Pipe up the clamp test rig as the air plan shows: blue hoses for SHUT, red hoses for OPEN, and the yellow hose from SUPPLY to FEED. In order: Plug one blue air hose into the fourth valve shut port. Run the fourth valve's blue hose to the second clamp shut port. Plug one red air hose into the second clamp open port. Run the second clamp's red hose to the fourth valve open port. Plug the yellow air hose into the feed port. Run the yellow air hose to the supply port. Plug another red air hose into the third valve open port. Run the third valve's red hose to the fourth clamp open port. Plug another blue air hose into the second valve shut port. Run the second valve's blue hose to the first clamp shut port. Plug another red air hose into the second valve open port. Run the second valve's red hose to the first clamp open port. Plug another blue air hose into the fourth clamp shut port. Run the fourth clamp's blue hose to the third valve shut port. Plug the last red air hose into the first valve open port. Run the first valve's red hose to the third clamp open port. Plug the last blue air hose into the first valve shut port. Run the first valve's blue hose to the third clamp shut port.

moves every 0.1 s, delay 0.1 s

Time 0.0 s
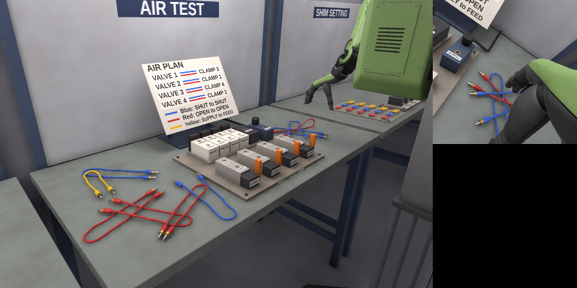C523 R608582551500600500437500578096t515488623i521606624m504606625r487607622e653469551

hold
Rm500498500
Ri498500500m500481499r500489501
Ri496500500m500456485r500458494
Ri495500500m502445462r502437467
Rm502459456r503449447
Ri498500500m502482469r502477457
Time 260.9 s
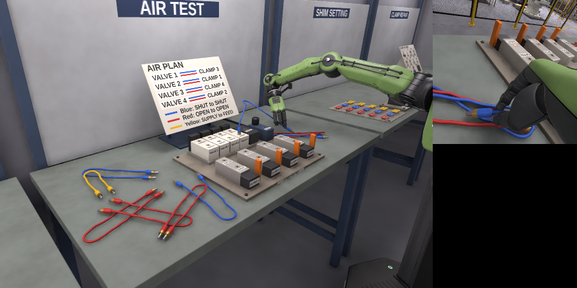C523 R580615577523597490487493401000t517537625i521556626m506533591r489541607e624545572

hold
hold
hold
hold
R500498500
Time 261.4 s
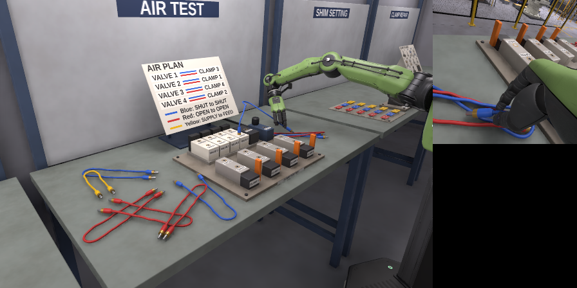C523 R580615577523597490487493401000t517537625i521556626m506533591r489541607e624545572

R500494500e501494501
R500488499e501487501
R501482499e501482501
R501478499e501479500
R500474500e500477500
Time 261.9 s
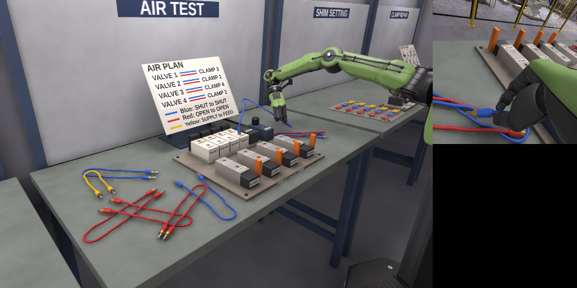C523 R580608577523597490487493401000t517537625i521556626m506533591r489541607e624540572

R500473500e500477500
R501476500e501478500
R501477499e501478500
R501478499e501478500
R500477500e500478500
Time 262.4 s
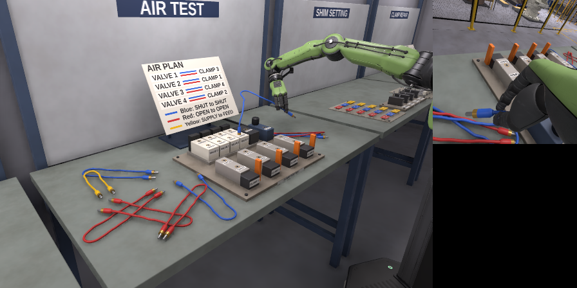C523 R580595577523597490487492401000t517537625i521556626m506533591r489541607e624527572

R500477500e500478500
R501477499e501478500
R501478499e501478501
R501477500e501478501
R500477500e500478500
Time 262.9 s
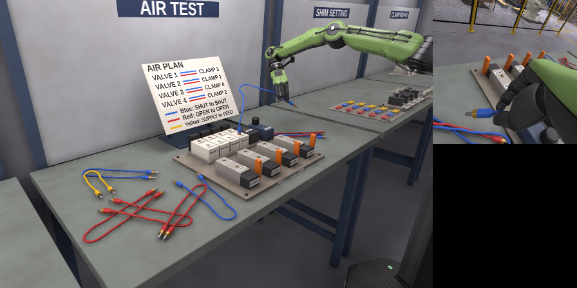C523 R580582577523597490487492401000t517537625i521556626m506533591r489541607e624514572

R500477499e500478500
R501480499e501479501
R501486499e501482501
R501492500
R500497500
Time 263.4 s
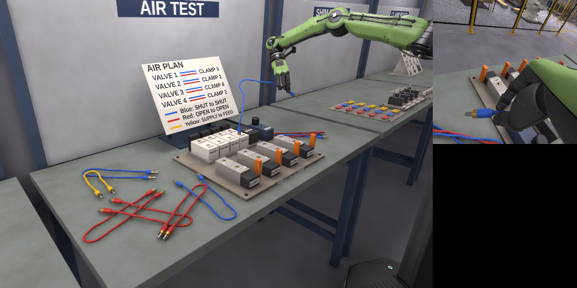C523 R580572577523597490487493401000t517537625i521556626m506533591r489541607e624503572

hold
hold
hold
R499498497499500502500
R498497494498499503500
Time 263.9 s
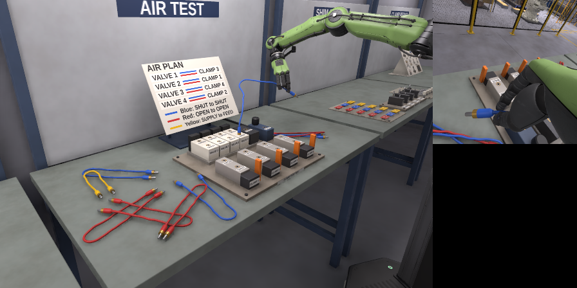C523 R580572577523597490487493401000t517537625i521556626m506533591r489541607e624502572

R497496491498498504500
R495496489497498505500
R495495487496498506500
R494495485495497507500
R493493482495497508500
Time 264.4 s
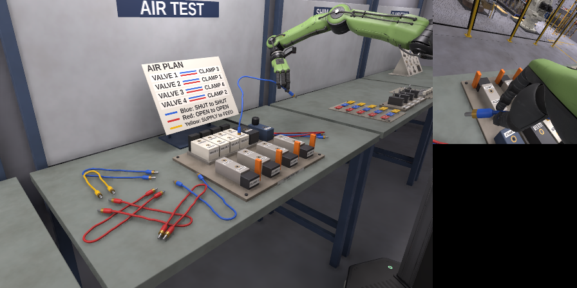C523 R577570571514598485492486401000t517537625i521556626m506533591r489541607e626500573

R493493479494497509500
R493493478494497511500
R493493478494497511500
R493494479494497511500
R493495480495498511500
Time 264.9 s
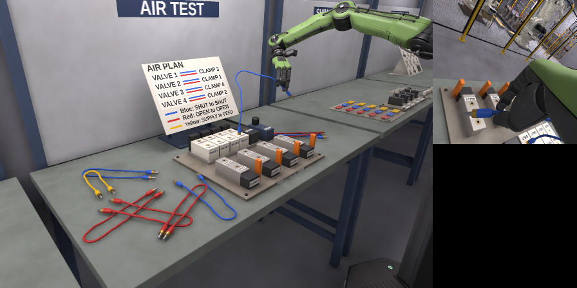C523 R572567560498597475502475403000t517537625i521556626m506533591r489541607e630497576

R494497481495499512500
R494497481494500512500
R494498482494500512500
R494498482495501512500
R494499482495501512500
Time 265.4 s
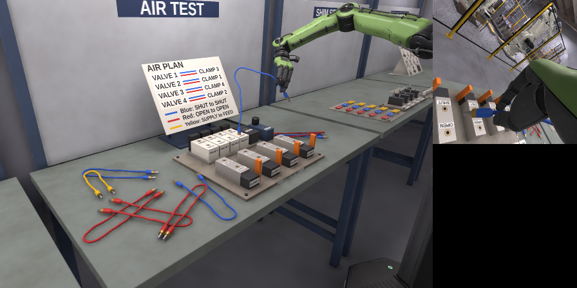C523 R568565549477591465510466406000t518537625i521556626m506533591r489541607e636498580

R494500483495502512500
R494500483494503511500
R494500483494503511500
R494501484495504511500
R494502484495504511500
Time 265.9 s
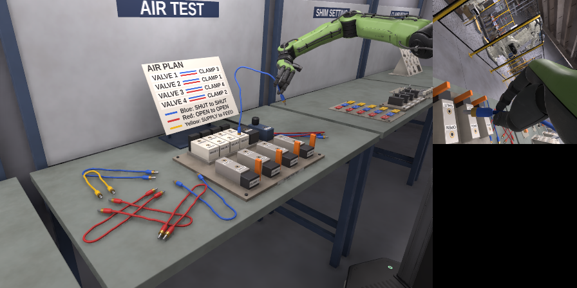C523 R564565539457580458514459410000t518537625i521556626m506533591r490540607e642505584

R494502484494505511500
R494502484494506511500
R495502484494506510500
R495503484494506509500
R494504484494507509500
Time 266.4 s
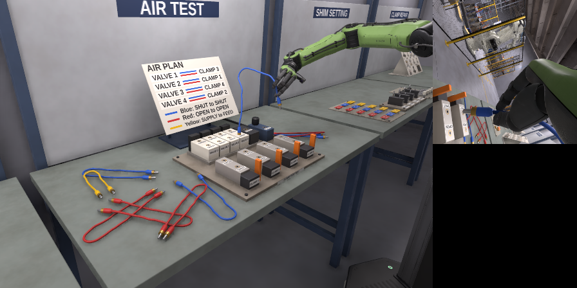C523 R560566530439565455513452413000t518537625i521556626m506533591r490540607e648517587

R494504484494507509500
R494504484494507508500
R495505484494508508500
R495505484494509507500
R495504484494510506500
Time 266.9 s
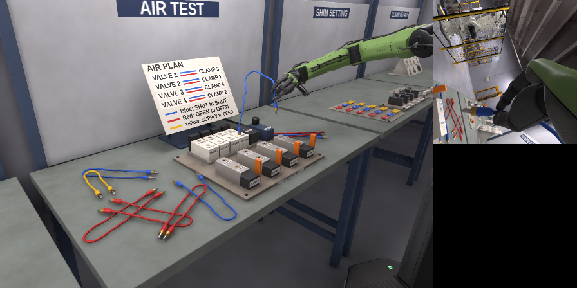C523 R556568522424550459509444417000t518537625i521556626m506533591r490540607e653534587

R495504484494510506500
R495504485495510505500
R495505485495510504500
R495504485495511504500
R495504485495511503500
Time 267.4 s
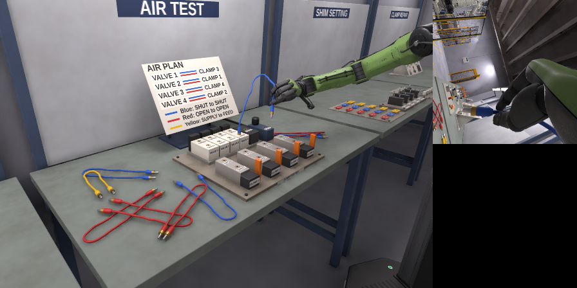C523 R553570514413538470498436423000t518537625i521556626m506533591r490540607e658554580

R495504485495511502500
R495504485496512501500
R494504486496512500500
R494505486496512499500
R494505486497511498500
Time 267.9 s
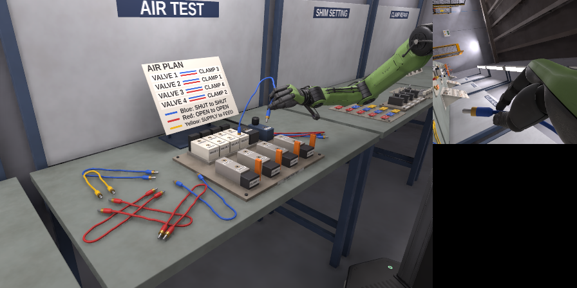C523 R550572507407535487483430431000t518537625i521556626m506533590r490540607e662573567

R494505487498511497500
R494504487499510496500
R494505488500510495500
R493505488501509494500
R493506488501508494500
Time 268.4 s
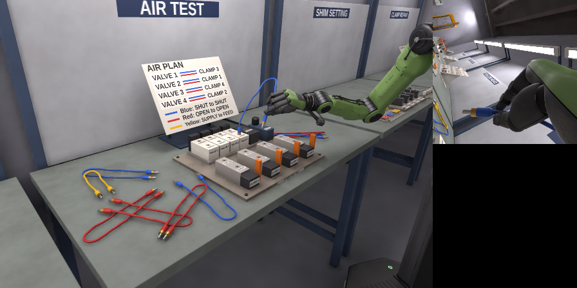C523 R546575500409541505465431437000t518537625i521556626m506533590r490540607e662587549

R493507489502507493500
R493507490503506492500
R493507490504506491500
R494509490505505490500
R494510491506504490500
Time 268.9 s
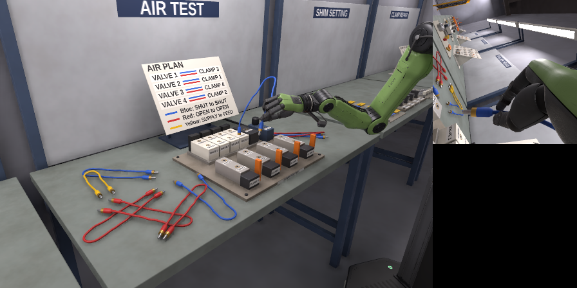C523 R543579495418554518448441439000t518537625i521556626m506533590r490540607e657593531

R494510491507503490500
R495509492507502490500
R496509492507501490500
R496509492507500490500
R497508493506500491500
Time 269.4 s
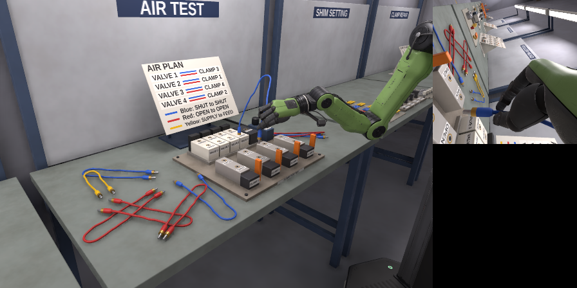C523 R540585491430565529436460434000t518537625i521556626m506533590r490540607e650594519

R498507494505499492500
R499506495505499492500
R499505495505499493500
R499504496504499494500
R500503496504499495500
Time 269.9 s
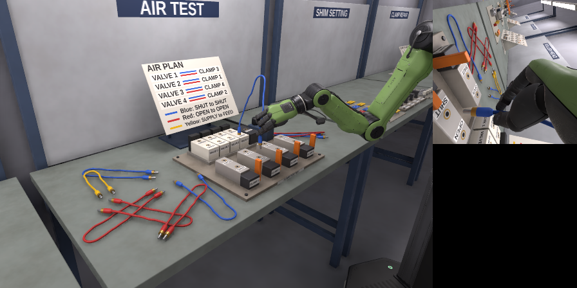C523 R540589488439572534433476430000t518537625i521556626m506533590r490540607e645593512

R500502497503499496500
R500502498502499497500
R500503498502499497500
R500502498502499497500
hold
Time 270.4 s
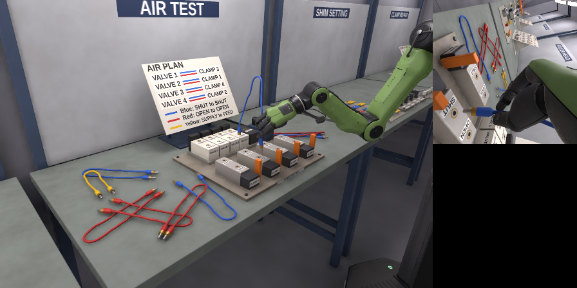C523 R540591487444574537433485428000t518537625i521556626m506533590r490540607e642592509

hold
hold
hold
R500500500
R500501500501499501500
hold
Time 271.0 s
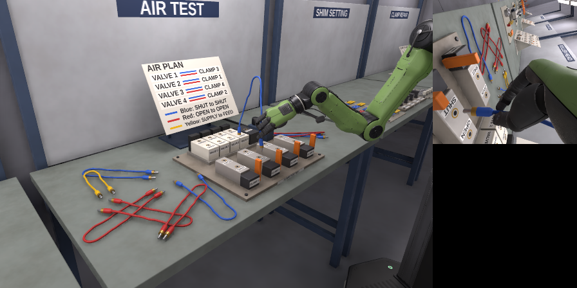C523 R540591487444574537433486427000t518537625i521556626m506533590r490540607e641591509

R500501500501499502500
R500501500502498502500
R501501500502498502500
R501501500501499503500
R500501500501499503500
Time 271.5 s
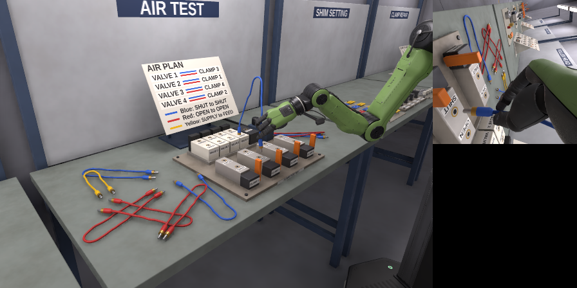C523 R540591487441571538435486425000t518537625i521556626m506533590r490540607e643592509

R500501500502498502500
R500501500502498502500
R500501500502499502500
R501501500501499502500
R501502500501499503500
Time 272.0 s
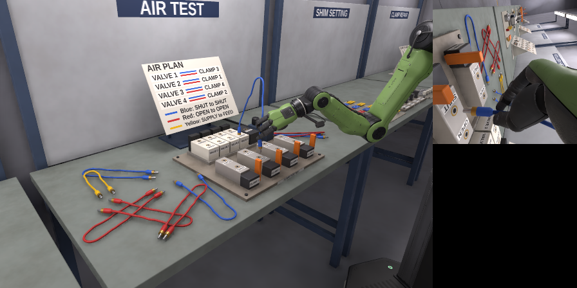C523 R539592487437567538438485423000t518537625i521556626m506533590r490540607e645593510

R500502500502498503500
R500501499502498502500
R501501499501499502500
R501501499501499503500
R501501500501499503500
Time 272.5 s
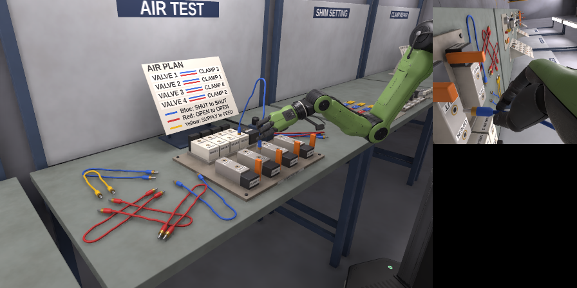C523 R540593487433564538441484421000t518537625i521556626m506533590r490540607e647594510

R501501500501499502500
R501501499501499502500
R500502499500499502500
R500504499
R500504500
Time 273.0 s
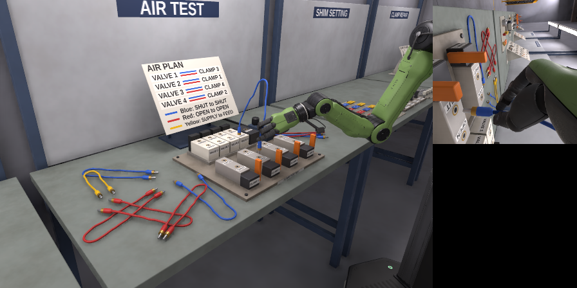C523 R540593486429560537443482420000t518537625i521556626m506533590r490540607e650595511

R501504500
R501504500
R500503500
hold
hold
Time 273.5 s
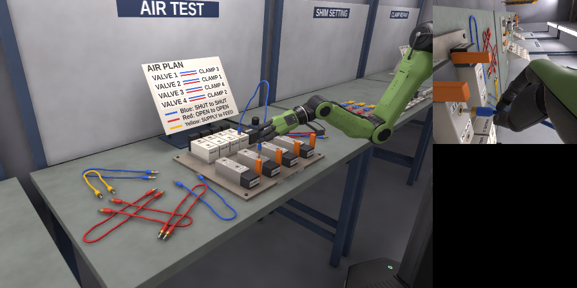C523 R540595486429560537443482420000t518537625i521556626m506533590r490540607e651595511

R500500500
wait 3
R501501500501499501500
hold
R501501499501499501500
hold
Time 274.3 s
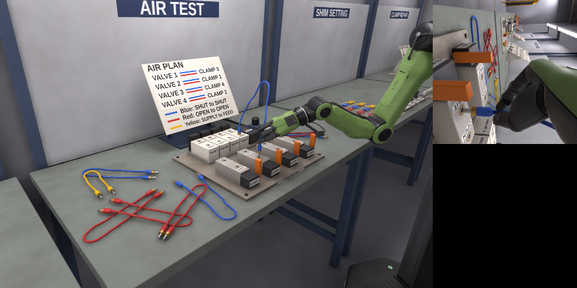C523 R540596486428559537444482419000t518537625i521556626m506533590r490540607e651595511

R500501500501500501500
R500502500
R500504500
R500504500500500500500
R500504500
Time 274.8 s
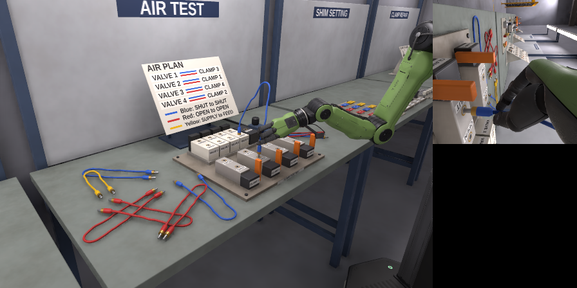C523 R540597486427558537445483418000t518537625i521556626m506533590r490540607e652595511

R500504500
R500504500
hold
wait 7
R500502500500500499500
hold
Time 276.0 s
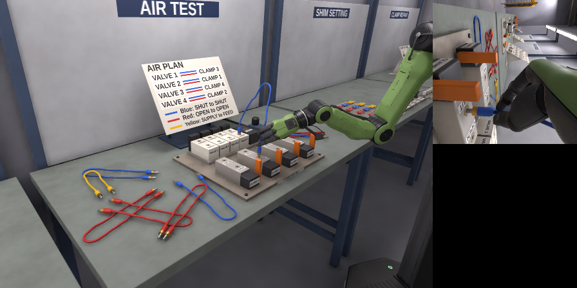C523 R540598486427557537445482418000t518537625i521556626m506533590r490540607e652596511

R500502500501500498500
hold
hold
R499502500500500499500
hold
R500503500500500499500
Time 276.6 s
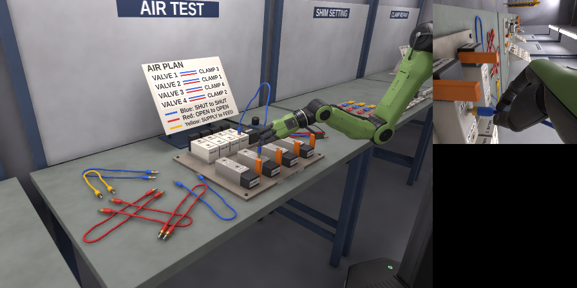C523 R540598486428558537445484418000t518537625i521556626m506533590r490540607e652595511

hold
R500502500500500498500
hold
hold
R499503501500500499500
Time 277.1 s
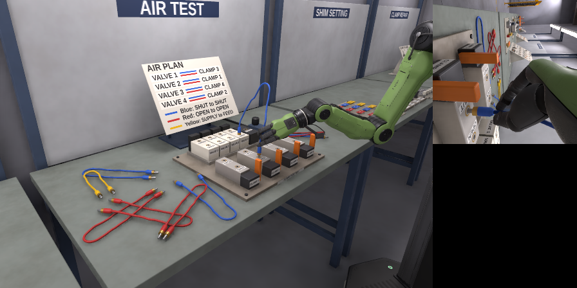C523 R540598486429559538444485419000t518537625i521556626m506533590r490540607e651595510

hold
R500502500500500498500
hold
hold
R499503501501500499500
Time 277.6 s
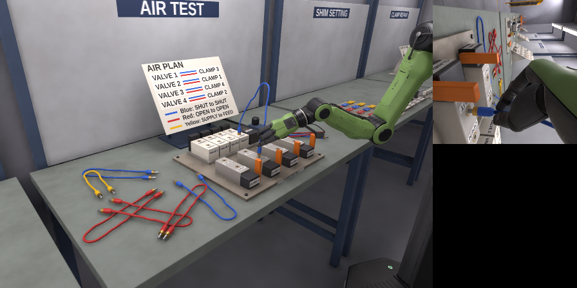C523 R540598486430560538444485419000t518537625i521556626m506533590r490540607e651595510

hold
R500503500500500499500
R500502500500500499500
hold
R500501500500500499500
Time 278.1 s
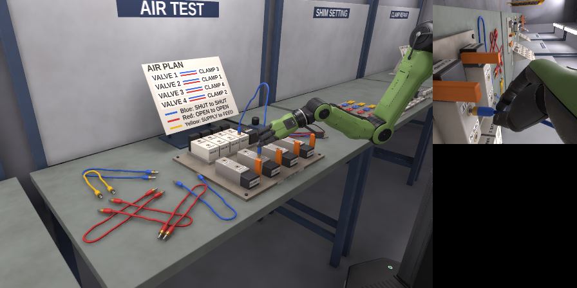C523 R540599486430561538443486419000t518537625i521556626m506533590r490540607e651595510

R500501500500500498500
hold
hold
R499502500500500499500
hold
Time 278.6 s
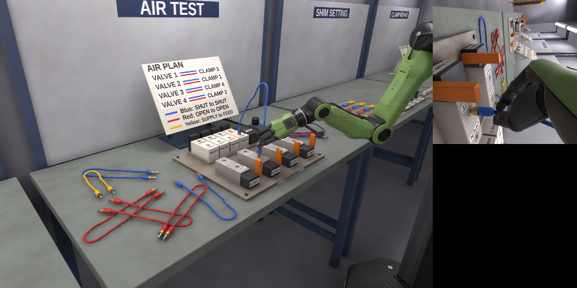C523 R540599486432562538443487419000t518537625i521556626m506533590r490540607e650595510

hold
R500501501500500499500
hold
R499502500501500499500
R499502500
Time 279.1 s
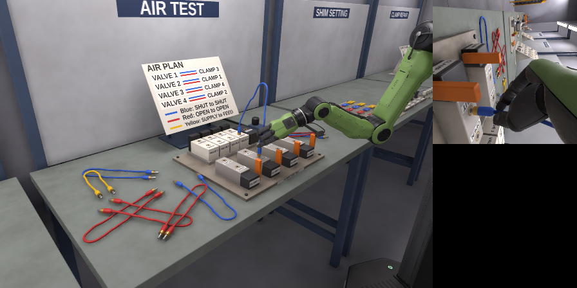C523 R540599486432563539443488419000t518537625i521556626m506533590r490540607e650595510

R500502500500500499500
hold
R499501501500500499500
R499501501500500498500
R499502500
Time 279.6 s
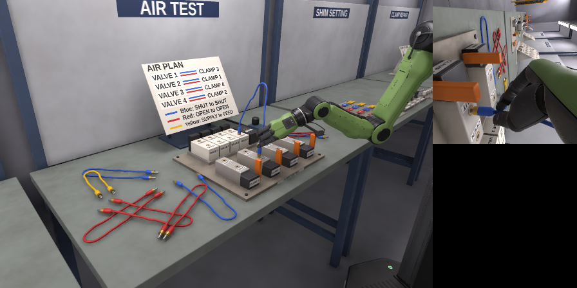C523 R540599486433563539442489419000t518537625i521556626m506533590r490540607e649594509

R499502500500500499500
hold
R500502501500500499500
hold
R500502500501500499500
hold
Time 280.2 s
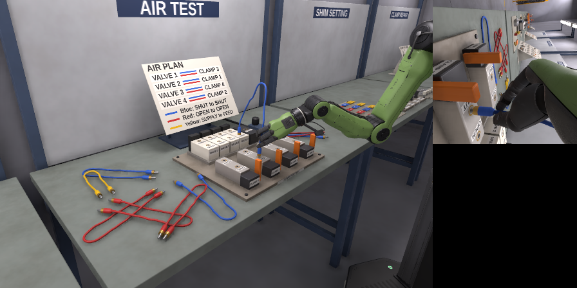C523 R540599486434564539442490419000t518537625i521556626m506533590r490540607e648594509

R500502500500500498500
hold
hold
R499502500500500499500
hold
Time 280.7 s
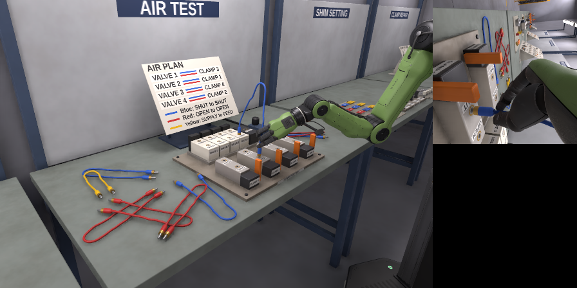C523 R540599486435565540442491419000t518537625i521556626m506533590r490540607e648594509

R500502501500500499500
R500502501
R500502500500500499500
R499502500500500498500
hold
hold
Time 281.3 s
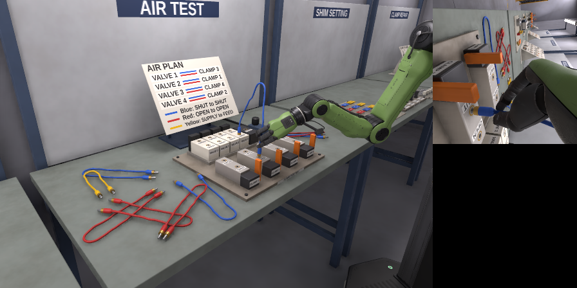C523 R540599486437566540441492419000t517537625i521556626m506533590r490540607e647594508

R500502501500500499500
hold
R499502500501500499500
hold
R500502500500500498500
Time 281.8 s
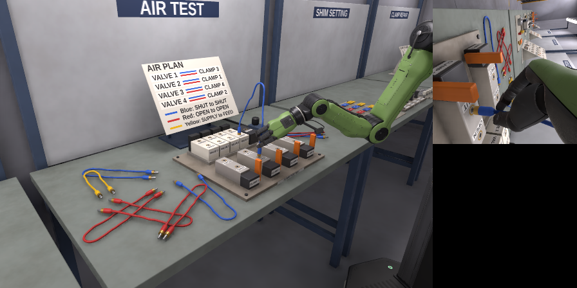C523 R540599486437567540441493419000t517537625i521556626m506533590r490540607e646593508

hold
hold
R499502500500500499500
hold
R500502500500500499500
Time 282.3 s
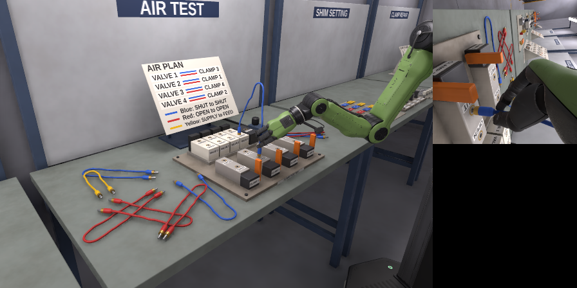C523 R540599486439568541441494420000t517537625i521556626m506533590r490540607e646593508

hold
R499502501500500499500
hold
R500502500500500498500
hold
hold
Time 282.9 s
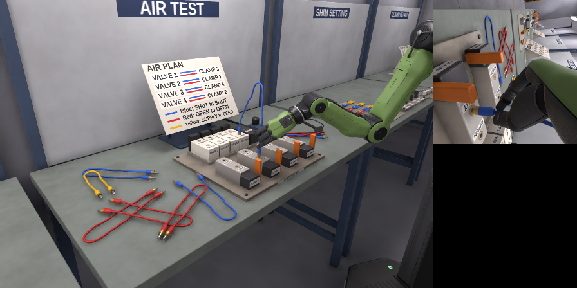C523 R540599486440569541440495420000t517537625i521556626m506533590r490540607e645593508

R500502501500500499500
hold
R499502501500500499500
hold
R500502500501500498500
hold
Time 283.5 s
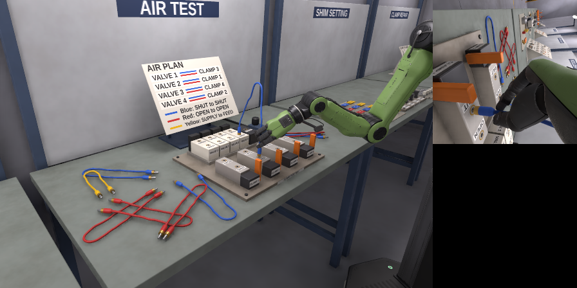C523 R540599486441569541440497420000t517537625i521556626m506533590r490540607e644593507

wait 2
R500503501
hold
R500503500500501499500
hold
R500503500500500498500
hold
